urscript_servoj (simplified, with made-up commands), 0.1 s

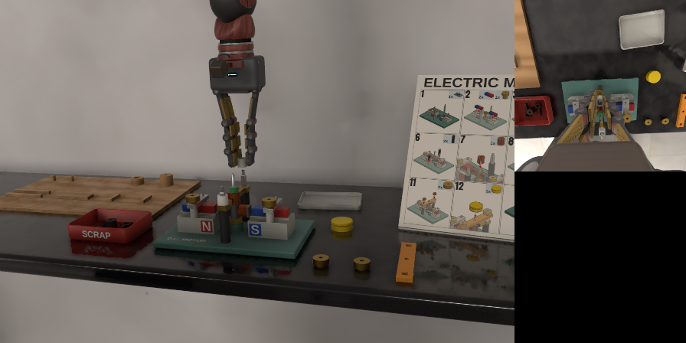R joints 47 34 29 70 0 46 -31, 493 -499 143, 0 0 -100, -28 -96 0, 15. Torso joints 397. Camera -516 -565 376, 97 4 -26, 3 -100 -5
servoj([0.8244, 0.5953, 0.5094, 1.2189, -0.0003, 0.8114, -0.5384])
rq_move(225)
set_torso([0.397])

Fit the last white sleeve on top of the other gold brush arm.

servoj([0.8246, 0.6007, 0.5095, 1.2154, -0.0002, 0.8098, -0.5387])
rq_move(232)
